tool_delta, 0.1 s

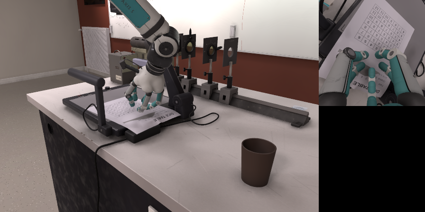R -72 295 833, -36 85 38, 87 16 47, 35, tips 0 -26 147, 24 -8 147, 15 21 146, -15 21 146, -24 -8 146. Camera 379, -1 35 94, 100 2 0

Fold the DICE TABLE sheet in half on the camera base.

R527493518501498499501t500500500i501500500m500500500r500500500l500500500
